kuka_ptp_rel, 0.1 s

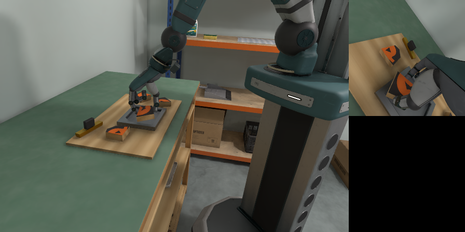R joints 27 27 130 -5 -2, 462 -193 71, -13 5 -99, 89 -43 -14, 28, tips 16 17 124, 16 75 125, 6 45 63. Torso joints 655. Base. Camera 741 448 378, -47 -77 -42, -86 50 5

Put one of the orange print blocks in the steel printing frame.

PTP_REL {A1 0.73, A2 0.64, A3 1.83, A4 -4.95, A5 6.12}
GRIP(12.7)
